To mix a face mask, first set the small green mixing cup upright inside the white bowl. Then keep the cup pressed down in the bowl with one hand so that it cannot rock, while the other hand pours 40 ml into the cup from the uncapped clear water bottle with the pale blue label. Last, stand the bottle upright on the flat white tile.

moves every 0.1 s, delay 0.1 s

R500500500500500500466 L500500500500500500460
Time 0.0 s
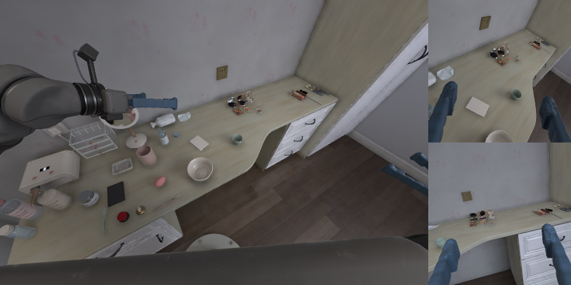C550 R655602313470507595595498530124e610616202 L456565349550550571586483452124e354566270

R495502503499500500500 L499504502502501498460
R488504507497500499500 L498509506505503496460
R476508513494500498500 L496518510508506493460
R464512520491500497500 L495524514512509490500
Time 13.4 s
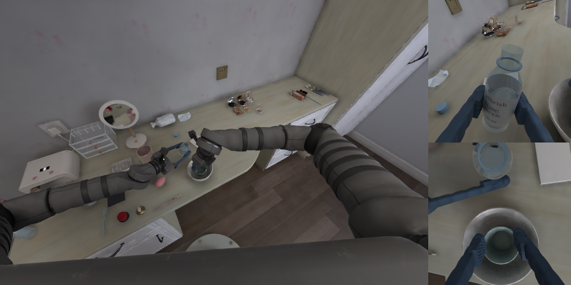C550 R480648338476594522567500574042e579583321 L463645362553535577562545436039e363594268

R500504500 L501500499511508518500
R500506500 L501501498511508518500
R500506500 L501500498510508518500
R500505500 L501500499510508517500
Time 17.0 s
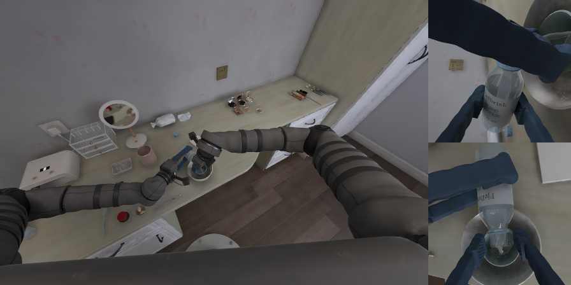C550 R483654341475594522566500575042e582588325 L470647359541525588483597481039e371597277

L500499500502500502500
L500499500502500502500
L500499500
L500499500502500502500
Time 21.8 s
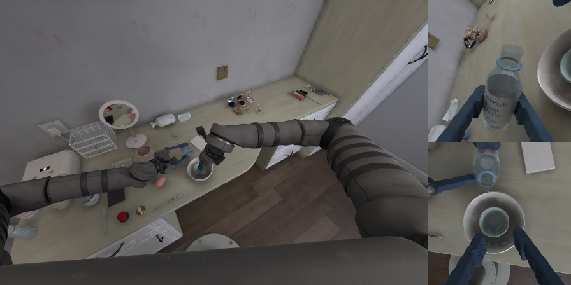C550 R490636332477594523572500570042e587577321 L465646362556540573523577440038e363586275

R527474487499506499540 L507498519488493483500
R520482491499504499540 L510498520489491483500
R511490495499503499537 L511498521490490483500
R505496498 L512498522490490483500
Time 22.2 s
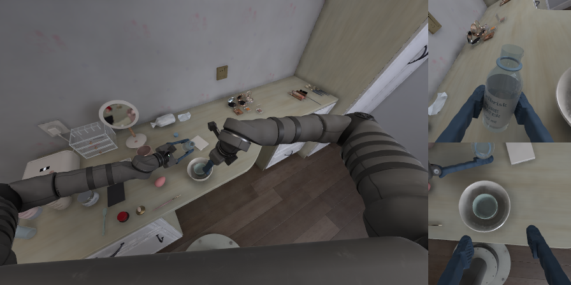C550 R499628328479595524576500565082e596571319 L468645368558539572543560433038e365588278

L512497523490490483500
L512498522489490483500
L513498522489490483500
L512498522490490483500
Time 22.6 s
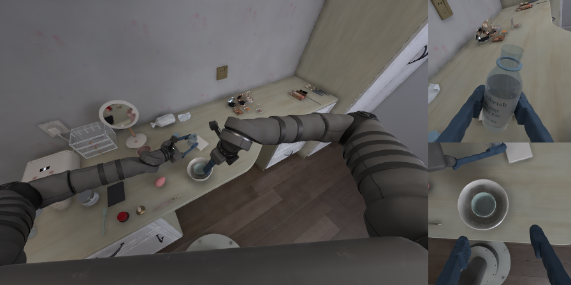C550 R500627327480595524577500564099e596570319 L472644376557536573562540432038e370593281

L512498522490490483500
L512498522490490483500
L512497522489490483500
L511499521490490484500
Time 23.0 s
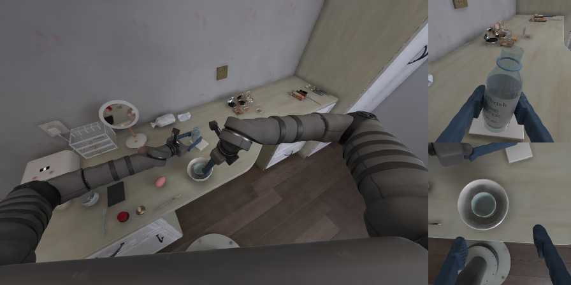C550 R500627327480595524577500564100e596570319 L477644384556535576575517437038e376598284

L509505516492493488500
L506511510495495493500
L503510506
L501506502499499499500
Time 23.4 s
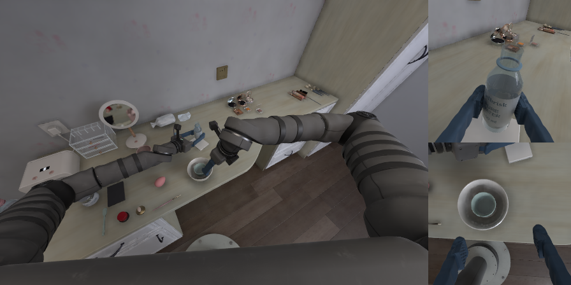C550 R500627327480595524577500564100e596570319 L480645389554534577582501442038e382602286

hold
hold
hold
L500505500
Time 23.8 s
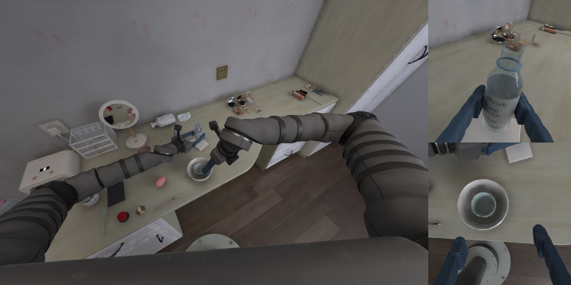C550 R500627327480595524577500564100e596570319 L480646389554535577582500442038e383603286

L499511501
L499516501
L498517502
L499515501
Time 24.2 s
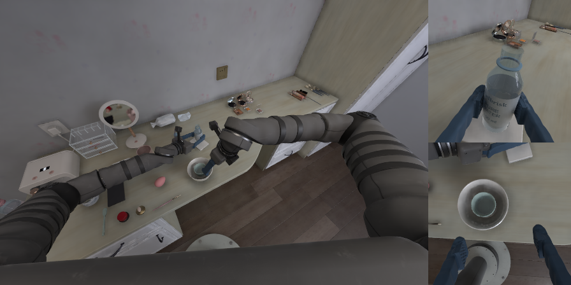C550 R500627327480595524577500564100e596570319 L480650389554534577582500442038e384605286

L499512501
L500507500
hold
hold
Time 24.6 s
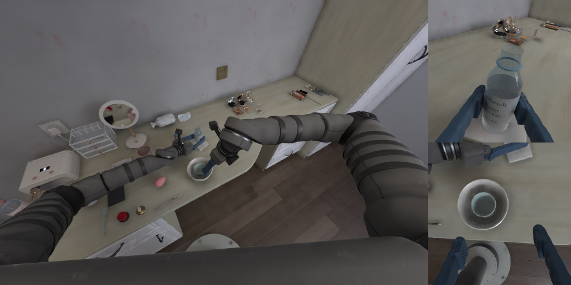C550 R500627327480595524577500564100e596570319 L479654390554534577582500442038e386608284

L500502499500500500540
L500502499500500500540
L500502499500500500540
L500502499500500500540
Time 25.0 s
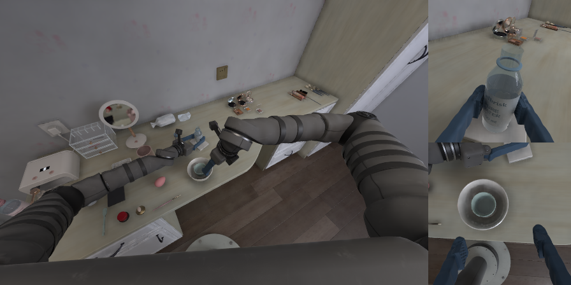C550 R500627327480595524577500564100e596570319 L479654390554534577582500442038e386608284

L500501500500500500540
L500499501500500500522
hold
L500500500
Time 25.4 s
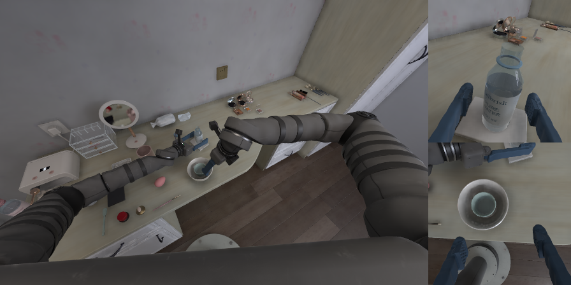C550 R500627327480595524577500564100e596570319 L479654390554534577582500442084e386608284

L499500499
L497497495
L493493490
L487487481
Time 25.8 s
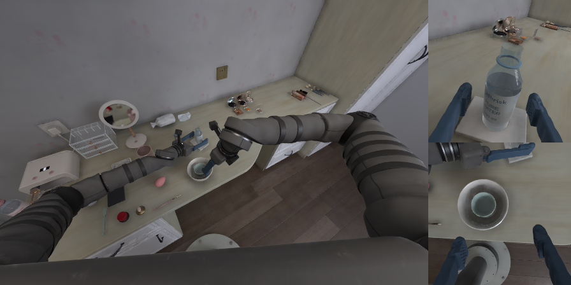C550 R500627327480595524577500564100e596570319 L479653389554534577582500442084e386608284

L482482474
L479474469
L478468467
L479466469
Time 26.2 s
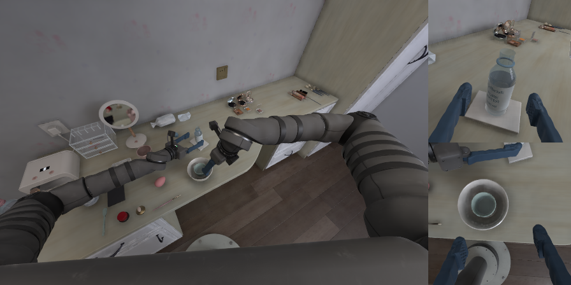C550 R500627327480595524577500564100e596570319 L472647380554534577582500443084e377604279

L482467472
L486473479
L490480485
L494489492
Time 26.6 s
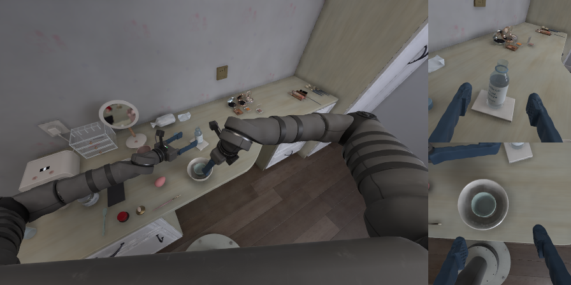C550 R500627327480595524577500564100e596570319 L466636371554534577582500443084e366596272

hold
hold
hold
hold
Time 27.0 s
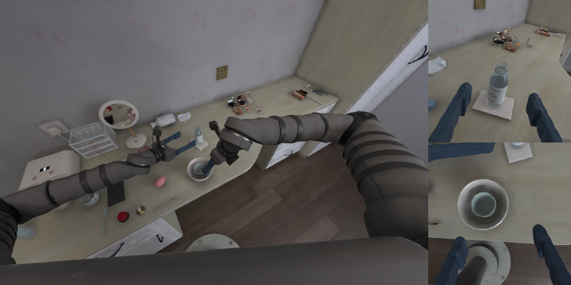C550 R500627327480595524577500564100e596570319 L465634369554534577582500442084e364593271

hold
hold
hold
hold
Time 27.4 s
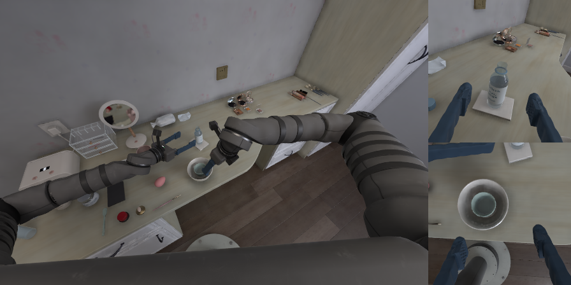C550 R500627327480595524577500564100e596570319 L465634369554534577582500442084e364593271

hold
hold
hold
hold
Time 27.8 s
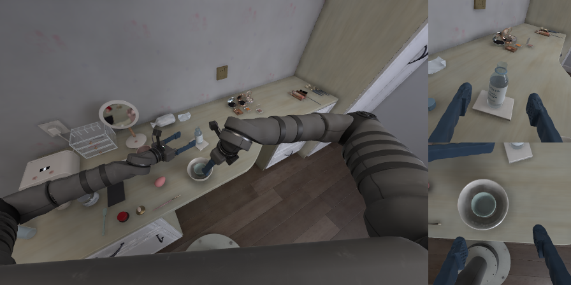C550 R500627327480595524577500564100e596570319 L465634369554534577582500442084e364593271

hold
hold
hold
hold
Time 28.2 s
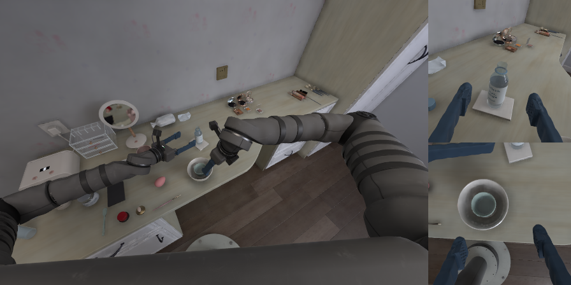C550 R500627327480595524577500564100e596570319 L465634369554534577582500442084e364593271

done
